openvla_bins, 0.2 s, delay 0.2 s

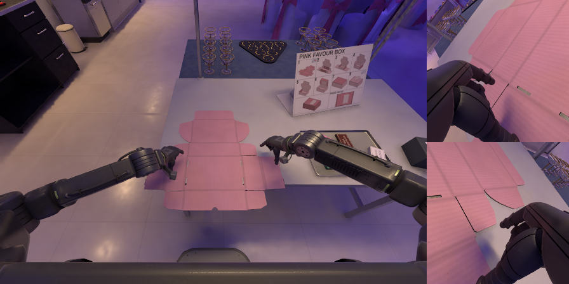R 232 48 702, -3 60 80, -48 -71 51, 60, tips 13 -11 103, 14 88 104, 5 36 63, -9 34 55, -18 33 51. L -146 83 662, 1 55 83, -34 78 -52, 62, tips 13 11 103, 14 -91 103, 5 -36 63, -8 -34 55, -18 -32 50. Base. Head 0 53. Camera 1414, 0 -60 -80

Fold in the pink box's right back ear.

137 107 134 144 110 120 187 128 128 128 128 128 128 128 128 128 128 128 128 128 128 128 158 139 124 145 130 122 194 128 128 128 128 128 128 128 128 128 128 128 128 128 128 128 128 128 128 128 128
